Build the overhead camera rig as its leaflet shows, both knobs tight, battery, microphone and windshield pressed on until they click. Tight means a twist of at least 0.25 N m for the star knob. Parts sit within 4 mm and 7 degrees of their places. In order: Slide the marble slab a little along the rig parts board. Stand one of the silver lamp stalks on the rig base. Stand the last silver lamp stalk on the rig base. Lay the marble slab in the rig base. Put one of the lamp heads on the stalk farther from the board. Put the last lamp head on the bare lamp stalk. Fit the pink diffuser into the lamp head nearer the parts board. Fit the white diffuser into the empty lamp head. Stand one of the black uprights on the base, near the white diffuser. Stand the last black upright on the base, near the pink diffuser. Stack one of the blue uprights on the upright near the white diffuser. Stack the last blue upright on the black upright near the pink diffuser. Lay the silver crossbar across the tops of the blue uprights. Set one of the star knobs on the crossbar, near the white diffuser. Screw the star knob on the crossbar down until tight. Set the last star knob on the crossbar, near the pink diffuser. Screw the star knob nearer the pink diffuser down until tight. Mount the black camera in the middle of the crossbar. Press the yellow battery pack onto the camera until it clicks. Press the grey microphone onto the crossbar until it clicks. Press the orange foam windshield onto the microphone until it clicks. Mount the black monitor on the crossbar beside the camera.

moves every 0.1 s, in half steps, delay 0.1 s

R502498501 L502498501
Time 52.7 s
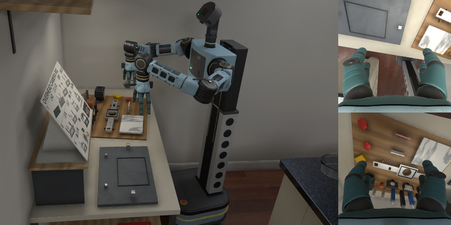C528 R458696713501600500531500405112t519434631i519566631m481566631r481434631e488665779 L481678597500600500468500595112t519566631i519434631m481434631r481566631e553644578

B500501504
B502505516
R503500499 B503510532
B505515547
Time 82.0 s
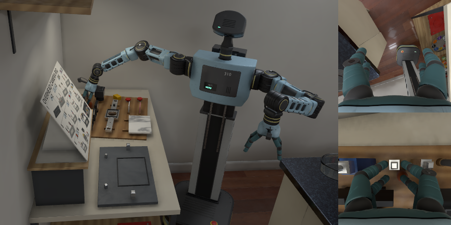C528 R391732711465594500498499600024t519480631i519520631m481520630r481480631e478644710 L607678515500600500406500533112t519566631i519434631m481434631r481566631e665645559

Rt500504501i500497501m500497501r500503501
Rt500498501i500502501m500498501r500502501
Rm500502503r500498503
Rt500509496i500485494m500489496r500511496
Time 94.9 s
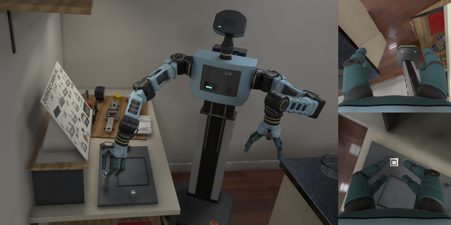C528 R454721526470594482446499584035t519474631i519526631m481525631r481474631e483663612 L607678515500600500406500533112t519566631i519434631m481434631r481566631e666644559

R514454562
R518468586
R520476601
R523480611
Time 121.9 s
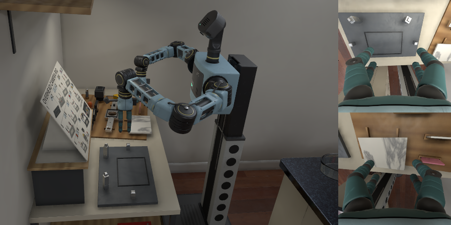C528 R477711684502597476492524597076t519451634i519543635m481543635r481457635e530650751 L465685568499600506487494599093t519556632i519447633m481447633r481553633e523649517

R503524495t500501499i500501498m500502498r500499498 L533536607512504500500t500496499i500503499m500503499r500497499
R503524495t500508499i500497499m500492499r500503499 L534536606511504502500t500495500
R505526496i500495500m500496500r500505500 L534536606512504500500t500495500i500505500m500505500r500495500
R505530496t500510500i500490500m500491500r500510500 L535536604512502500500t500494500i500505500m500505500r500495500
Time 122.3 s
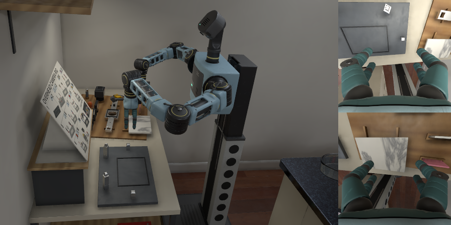C528 R477716684502597476492524597084t519450631i519550631m481551631r481450631e530652750 L470691586499599512489488599089t519553631i519448631m481448631r481552631e519653522

R505532496t500506500i500494500m500495500r500506500 L535536604512502500500t500494500i500505500m500505500r500495500
R502532494t500506500i500495500m500495500r500505500 L534536606512502503500t500495500i500511500m500511500r500490500
R503530495t500504500i500495500m500495500r500505500 L530540603512502503500t500494500i500505500m500505500r500495500
R503528495i500495500m500495500r500505500 L530546601511502502500t500494500i500505500m500505500r500495500
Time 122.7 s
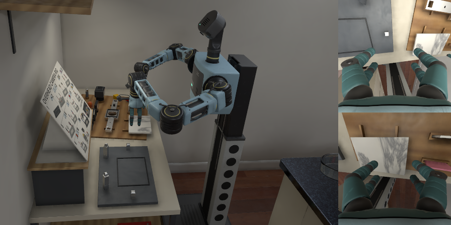C528 R477721683502597476492524597068t519459631i519543631m481544631r481457631e529654750 L475698604498598518491482598077t519546631i519454631m481454631r481546631e514657529

R502524497501500503500i500498500m500498500r500502500 L528554597509502501500t500494500i500505500m500505500r500495500
R502522497t500509499i500488499m500488499r500512499 L524562595509502501500i500505500m500505500r500495500
R501522498t500501500i500499500m500499500r500501500 L519570589t500488499i500520498m500519498r500480498
R504522498i500499500m500499500 L515578584t500499500i500502500m500501500r500498500
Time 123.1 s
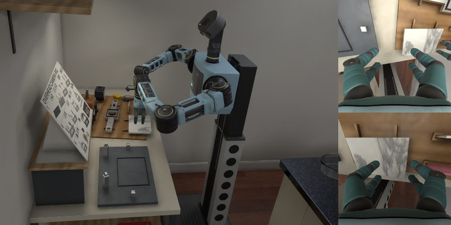C528 R477726683501597476492524597060t519463631i519539631m481539631r481462631e529656749 L479706622498597523492477597064t519540631i519460631m481460631r481540631e509662539

R503518499 L510582576t500501500m500499500
R503514499i500502500r500498500 L507584569
R503512499 L505576558
R502512497 L504566548m500498500
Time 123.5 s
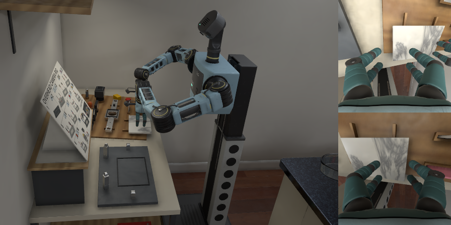C528 R477729683501597476492524597058t519463631i519537631m481537631r481462631e528657749 L481720635499597524492476597058t519538631i519464631m481464631r481536631e507669550

R502510497 L505552537
R502508497 L502538525
L503522514
R503502499
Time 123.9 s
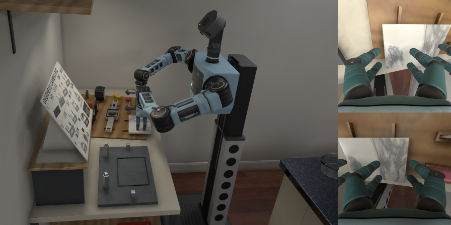C528 R477731683501597476492524597059t519462631i519538631m481538631r481462631e528658749 L481730643498597524492476597060t519538631i519462631m481462631r481538631e507673557

hold
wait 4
L502498497
hold
hold
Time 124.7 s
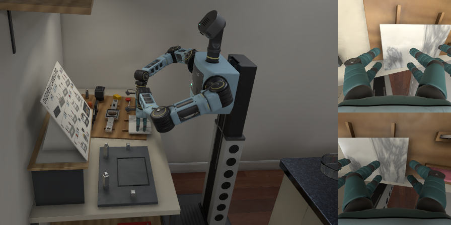C528 R477732683501597476492524597059t519462631i519538631m481538631r481462631e528658749 L481731644498597524492475597060t519538631i519462631m481462631r481538631e507674558

hold
R502508497501500498500 L501508498
R501516496 L498516499
R501522496 L497522501
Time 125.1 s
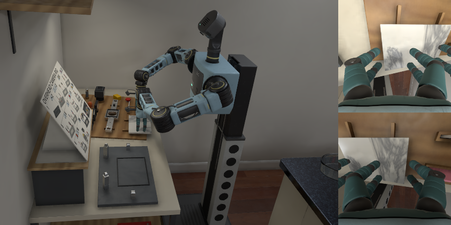C528 R477732683501597476492524597059t519462631i519538631m481538631r481462631e528658749 L481732644498597524492476597060t519538631i519462631m481462631r481538631e507674558

R501522496 L496524502
R502520497 L499522502500500500500
R502518497 L502520501
R504516498 L500518500
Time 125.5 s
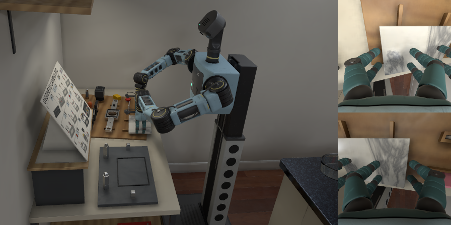C528 R477736682502597476492524597059t519462631i519538631m481538631r481462631e527661748 L480736644498597524492476597060t519538631i519462631m481462631r481538631e508675559

R502514497 L502516501500500500500
R503510495 L502512501
R503506492 L502508504
R503502492 L502502504
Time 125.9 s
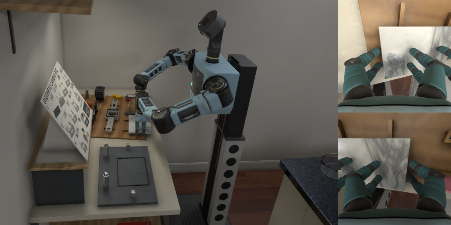C528 R477739682502597476492524597059t519462631i519538631m481538631r481462631e527662747 L480739645498597524492476597060t519538631i519462631m481462631r481538631e508676560

R503500492 L502500504
hold
L502500501
hold
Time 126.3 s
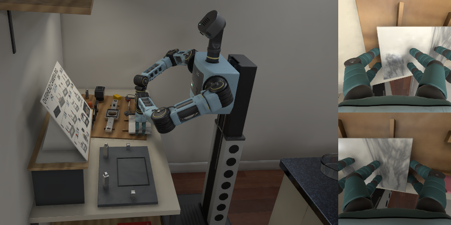C528 R477739681502597476492524597060t519462631i519539631m481538631r481462631e527663747 L480739645498597524492476597061t519538631i519462631m481462631r481538631e508676561

hold
L503498499
Lm500501500
R502500497
R502500494i500499500 L502498501
R503500492m500499500 L502500504i500501500
R503500492 L501500506
R503500492i500498501 L501500506i500502500m500502500
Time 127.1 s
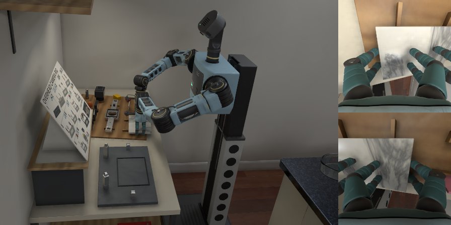C528 R477739680502597476492524597061t519462631i519540631m481540631r481462631e526663747 L480739646498597524492476597062t519538631i519460631m481460631r481538631e508676561

R502500489i500497501m500497500 L501498506i500503500m500503500
L501498506i500504500m500504500
Ri500495500m500495500 Li500505500m500505500
Ri500493500m500494500 L502500504i500506500m500506500
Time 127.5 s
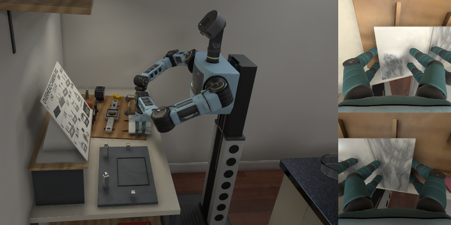C528 R477739680502597477492523597063t519462631i519542631m481542631r481462631e526664746 L480739646498597524492476597064t519538631i519458631m481458631r481538631e508676562

Rm500493500 Li500507500m500507500
Ri500492500m500492500 Li500508500m500508500
Ri500491500
Ri500490499m500491500 Li500509500m500509500
R503500492m500490500 L501500506i500510500m500510500
R502500489i500489499m500490500 L502500508
R503500485m500490500 L502498511i500511500m500511500
R503500485i500488499m500489499 L501498513
R503496485m500488499 L501494513i500513499m500513500
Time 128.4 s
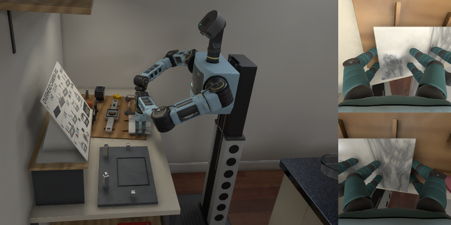C528 R477739680502597477492523597063t519462631i519542631m481542631r481462631e526664746 L480739647498597523492477597064t519538631i519458631m481458631r481538631e508676563

R503490488i500486499m500486499 L501490510m500514500
R503486488i500484499m500485499 L502486508i500516499m500516499
R502482489i500483499m500483499 L502482508i500517499m500518499
R503480488i500482499m500482499 L505480508i500518499m500519499
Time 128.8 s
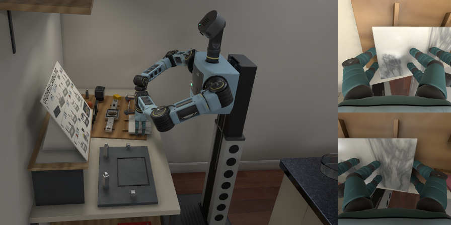C528 R477739679502597477492523597065t519462631i519543631m481543631r481462631e526664746 L479738647498597523492477597066t519538631i519456631m481456631r481538631e508676563

R503480488i500481499m500481499 L505480508i500519498m500520498
Ri500480499m500480499 L505484508i500520498m500521498
Ri500479499 Li500521498m500522498
Ri500478498m500479498 Li500522498m500522497
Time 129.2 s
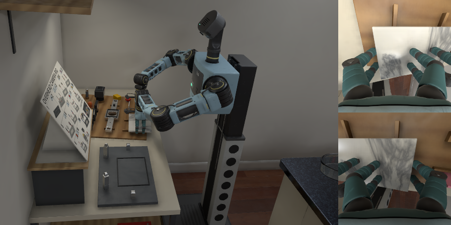C528 R477736679502597477492523597064t519462631i519543631m481543631r481462631e526663747 L480736647498597523492477597065t519538631i519457631m481457631r481538631e507675563

Ri500478498m500478498 Li500523498m500523497
Ri500477498m500478498 Lm500524497
Rm500477498 Li500524497m500524497
R504492486i500476497m500476497 L503490509i500524497m500524497
R503484485i500476497m500476497 L502482508i500525497m500525496
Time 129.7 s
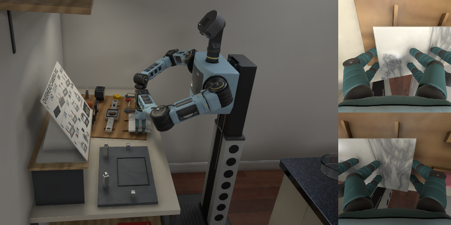C528 R477736680502597478492523597063t519462631i519542631m481542631r481462631e526663747 L480736647498597523492477597064t519538631i519458631m481458631r481538631e507675562

R502474482i500475497m500476497 L501472506m500526496
R503464478m500475496 L502462501i500525496
R502456471i500474496 L502454497i500525496m500526496
R501450465i500474496m500474496 L501448491
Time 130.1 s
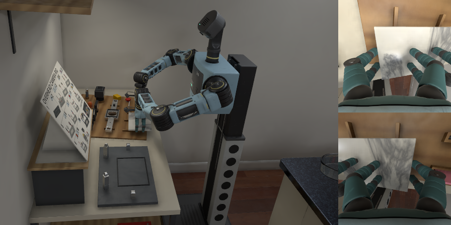C528 R477733679502597478492522597062t519462631i519541631m481541631r481462631e526662747 L479733646498597523492477597063t519538631i519460631m481460631r481538631e507674561

R500452452i500474496 L501450479i500525496m500526496
R500462438i500474495m500474496 L501460465
R500476419i500473495 L501474448i500526495m500526495
R500486405m500474496 L499484435m500526495
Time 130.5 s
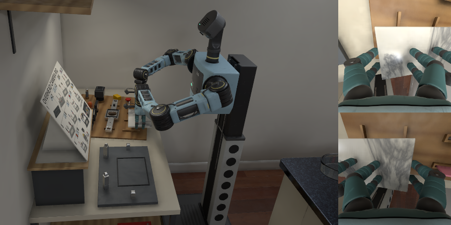C528 R477726675502598478493522597061t519462631i519540631m481540631r481462631e523663745 L479726641498597523492477597062t519538631i519460631m481460631r481538631e506671556

R500492395496498499500m500473495 L500490426504500501500m500527495
R500496390i500473495 L501494422503498499500i500526495
R501496388 L502496420
R501496388496496502500 L501496422m500527495
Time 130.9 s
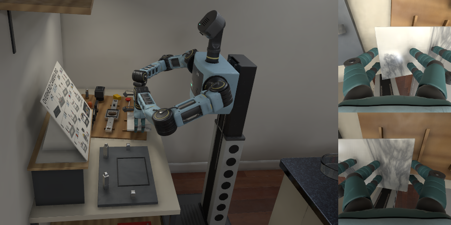C528 R476725661502598478492522597061t519462631i519540631m481540631r481462631e515671738 L479724627498597523491477597061t519538631i519461631m481461631r481538631e510669544

R501494388i500472494m500472495 L501496422504500501500
R501494388 L500496419504500501500i500527495
R499494387494498501500 L501496417m500528495
R501494388m500471494 L500496419504498501500
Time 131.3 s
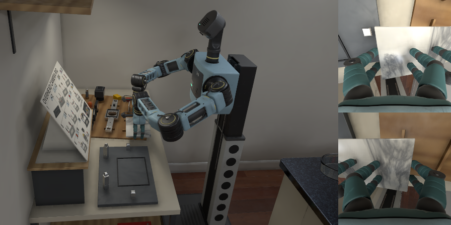C528 R475725645502598479491522597061t519462631i519539631m481540631r481462631e507678726 L479724612498597522490477597061t519538631i519461631m481461631r481538631e516668531

R501494388i500472494 L500496419
R503494390494498501500i500472494 L499496421
R501494388494498501500i500472494m500471494 L499494421503500499500i500528494
R501494388494496501500 L499494421
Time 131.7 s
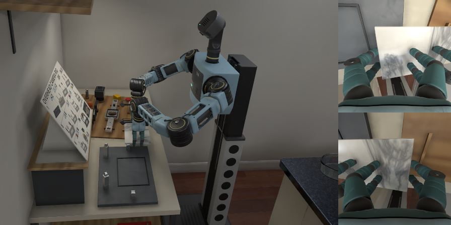C528 R475725629503598478491522597060t519462631i519538631m481539631r481462631e500682712 L479725595498597523489477597061t519538631i519461631m481461631r481538631e525666520

R501494388 L499496421m500529494
R500494390 L499498421504500501500
R500494390494498501500m500471494 L498496422503498502500
R503494390i500472494 L498496422
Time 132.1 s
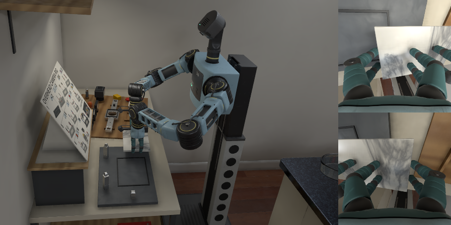C528 R474725613503598478489522597060t519462631i519538631m481539631r481462631e496683697 L479725579498597523488477597061t519538631i519461631m481461631r481538631e534663512

R503494390494498501500 L500494423i500528494
R502492391 L500496423503500499500
R502492391494498501500m500470494 L500494426503500499500
R503492392i500472495 L498496427
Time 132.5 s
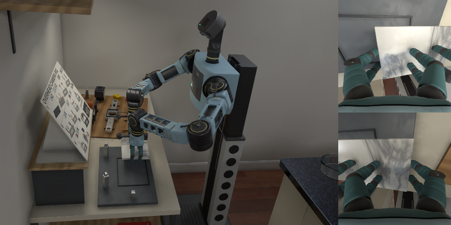C528 R474725597504598479489522597059t519462631i519538631m481539631r481462631e494681682 L479724563497597523487477597061t519538631i519461631m481462631r481538631e542660507

R504492395494498501500 L498496430
R504492402 L499496435503500502500i500529494
R505494412493498503500i500472495 L500498445
R505500422493498503500 L500504457503498502500
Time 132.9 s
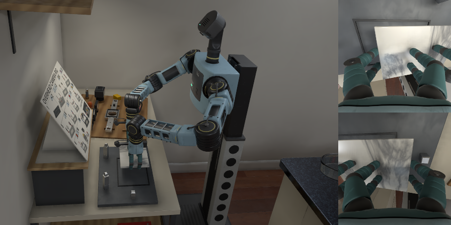C528 R473726582504598479488521597059t519462631i519538631m481539631r481462631e494677666 L479724548498597523486477596061t519538631i519461631m481462631r481538631e549657504

R507510438 L499514473
R506522454 L498526489503500499500
R506530468 L498534503
R508534477 L498536513
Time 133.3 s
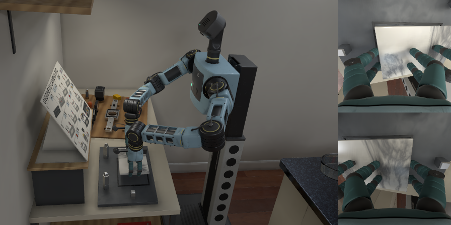C528 R473728573504598479487521597059t519462631i519537631m481538631r481462631e497675657 L479727539497597523485477596061t519538631i519462631m481462631r481538631e551656503

R509530482 L500534519
R512522486i500473495 L501526520
R512512486 L500516522
R509504487 L500506522
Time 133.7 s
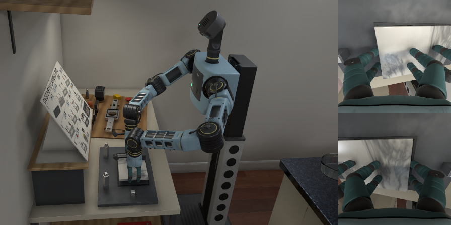C528 R473734572503598479487522597059t519462631i519537631m481538631r481462631e499676655 L478733538498597522485478596061t519538631i519462631m481462631r481538631e550659504

Li500529494
Lm500529495
R510492485i500474494m500470493
Li500530494
hold
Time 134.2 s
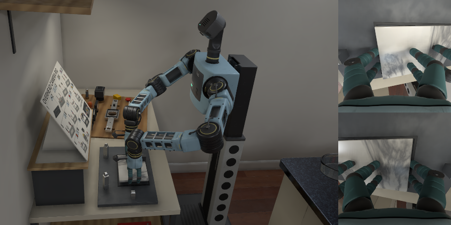C528 R473736572503598479487522597059t519462631i519537631m481538631r481462631e499677655 L479735537498598522485478596060t519538631i519462631m481462631r481538631e550659504

R509494487i500474495 L500500522
R509494489 L500502522
R509496489496500499500i500475495 L500504522506502502500m500528494
R511496490 L500504519506504502500
R511498490 L500504519i500528494m500527494
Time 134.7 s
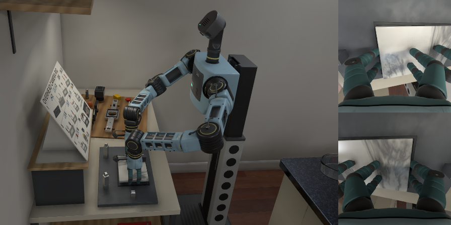C528 R473736572503598479487522597058t519462631i519537631m481538631r481462631e499677656 L479735537498597522485478596059t519538631i519463631m481463631r481538631e550659504

R511498490497500501500 L500504519m500526494
R508498491m500471494 L500504519506502502500
R508498491i500476495 L500502519i500526494
Ri500477495m500472494 L500500519i500526495m500524495
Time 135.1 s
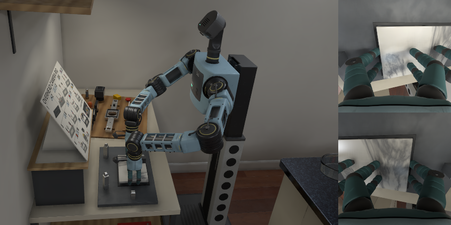C528 R473737573503598479488521597058t519462631i519536631m481537631r481462631e499677656 L478737537498597523486477596058t519538631i519464631m481465631r481538631e550660504

R509494489496500499500 Li500525495m500523495
Rm500473494
Ri500479496m500474494 Li500524495m500522495
R508494488 Li500523495
Ri500480496m500475495 Lm500521495
Li500522496m500521496
R505496489496500499500i500481496m500476495 L500498519m500520496
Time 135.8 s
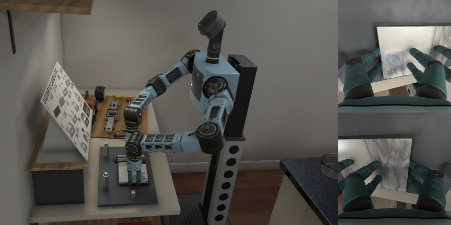C528 R474738573503598479488521597057t519462631i519536631m481536631r481462631e499677656 L478737537498597524487476596058t519538631i519465631m481465631r481538631e550660504

R505498489 L500500519502502501500
Ri500482497 Li500521496m500519496
R507498490m500477495 L501500517
Ri500483497 L500500514i500520496m500518497
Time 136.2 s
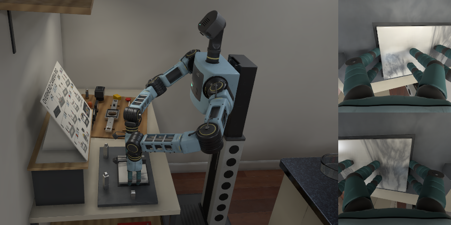C528 R473738573503598479488521597057t519462631i519535631m481536631r481462631e499678656 L478737537498597524487476596058t519538631i519464631m481465631r481538631e550660504

R505494492m500478496 L501500513
R506494494i500484497 L500500512i500519496m500517497
R505494496 L501500510i500518497
R505494496i500485498m500479496 L501498510i500517497m500515497
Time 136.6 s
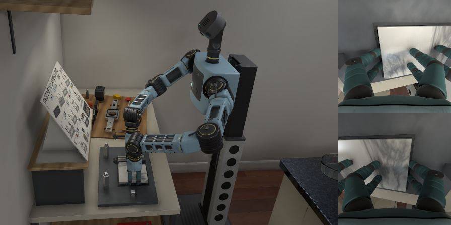C528 R473738573503598479488521597056t519462631i519535631m481535631r481462631e499678656 L478738537497597524487476596056t519538631i519466631m481466631r481538631e550660504

R504494498496500499500i500486498m500480496 L502498508i500516498m500514498
R503494499i500487498m500481496 L502498508i500515498m500513498
R504494501i500488498m500483496 L501498506i500514498m500512498
R504492501i500490499m500484497 L501498506i500512498m500510498
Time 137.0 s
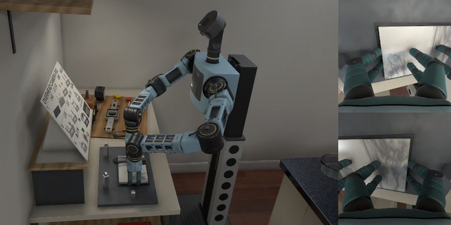C528 R473738574503597478488522597054t519462631i519533631m481533631r481462631e499678657 L479738537497597524487476596055t519538631i519467631m481467631r481538631e550660504

R504494501i500492499m500486497 L502498504i500511499m500509499
R502494504i500493499m500487498 L503498502i500509499m500508499
R501494506i500495499m500489498 L503498499i500508499m500506499
R502494508i500496499m500491498 L502498497i500506499m500504499
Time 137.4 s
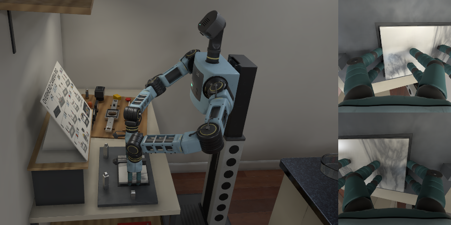C528 R473738574503597477488523597053t519462631i519532631m481531631r481462631e499679658 L479738536497597525488475596054t519538631i519469631m481469631r481538631e550660504

R502496508i500498500m500493499 L502498497i500504500m500502500
Ri500503500m500501500 Li500501500m500498500
Ri500508501m500511502 Li500498500m500493501
Ri500509501m500513502 Li500495501m500491501
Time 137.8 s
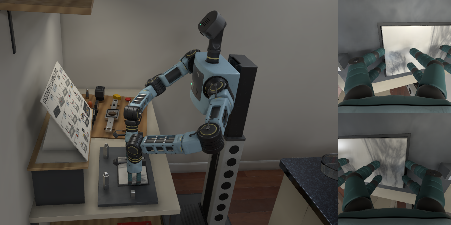C528 R473738575503597477488523597050t519462631i519529630m481524629r481462631e498679660 L479738535497597525488475596050t519538631i519472630m481471630r481538631e551660504

Rm500511501 Li500493501
Li500492500
hold
Li500496500
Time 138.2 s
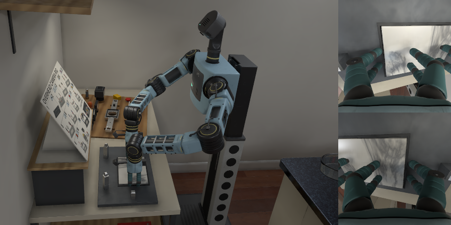C528 R473738575504597477488523597058t519462631i519537631m481537631r481462631e498679660 L479738535497597525488475596056t519538631i519466631m481463631r481538631e551660504

R502498504 L502498504
R501496506
L501496506i500499500
L502496504
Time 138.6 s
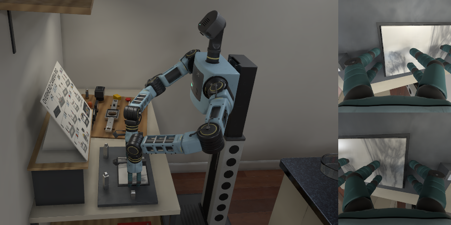C528 R473738575504597477488523597059t519462631i519538631m481538631r481462631e498679660 L479738536497597525488475596060t519538631i519463631m481463631r481538631e551660504

hold
hold
hold
R503490502502504501500 L502494501
R502478504504508501500e502496489 L502488501
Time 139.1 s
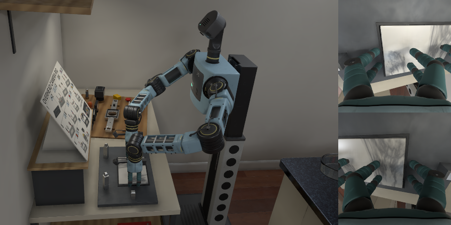C528 R473738576504597477488523597059t519462631i519538631m481538631r481462631e498679660 L479737536497597525488475596060t519538631i519462631m481463631r481538631e551660504

R502462504510514499500 L502482501
R502450504514520500500 L502480501
R503436502517526499500 L502478501
R502426504522532500500 L501474503
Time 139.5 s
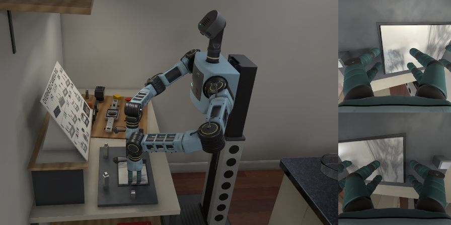C528 R473731576502598483497518598059t519462631i519538631m481538631r481462631e498677659 L479735536497597525488475596060t519538631i519462631m481463631r481538631e551659504

R501422510523536498500 L501470503
R501424520524538499500 L501468503
R501430534520538499500 L502468504
R500438550514540500500e477474521 L502468504
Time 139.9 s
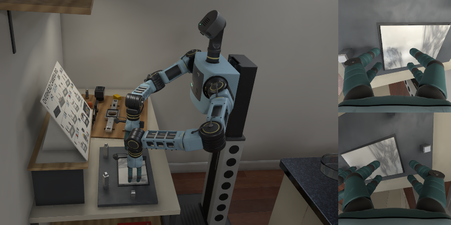C528 R473719578500600495517505598059t519462631i519538631m481538631r481462631e496671654 L479730536497597525488475596060t519538631i519462631m481463631r481538631e552657503

R501450572508542498500 L502468504
R501464594506542499500e464496581 L502466504
R501472608503542499500e462490602 L503466502e502486497
R501478615501542498500e461472615 L505466503
